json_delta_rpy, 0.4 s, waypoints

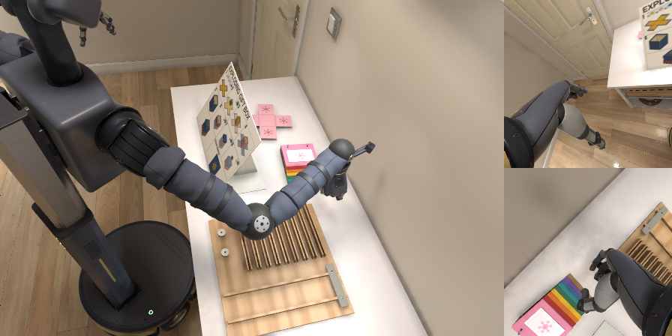R 545 -518 108, 38 51 -77, -29 -73 -62, 26, tips 16 18 106, 16 73 107, 6 44 74, -10 40 66, -21 39 60. L 317 374 342, 0 0 -100, -100 0 0, 96, tips 15 12 123, 21 -106 124, 4 -106 125, -13 -107 122, -28 -104 102. Base. Camera -168 -729 1002, 50 38 -78, 66 -75 6

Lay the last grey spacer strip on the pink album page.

{"right": {"position": {"x": -51.2, "y": -76.8, "z": -2.1}, "rotation": {"roll": -5.5, "pitch": 0.3, "yaw": 9.8}, "grip": 0.19, "thumb": {"thumb_x": 0.2, "thumb_y": 7.1, "thumb_z": -1.1}, "index": {"index_x": 1.1, "index_y": -6.7, "index_z": -1.1}, "middle": {"middle_x": 0.0, "middle_y": 0.0, "middle_z": -1.5}, "ring": {"ring_x": 0.0, "ring_y": 0.0, "ring_z": -1.4}, "little": {"little_x": 0.0, "little_y": 0.0, "little_z": -1.4}}, "left": {"position": {"x": -0.2, "y": 0.2, "z": -0.1}}, "base": {"forward": 0.0, "left": -0.2, "turn_left": 0.0}}
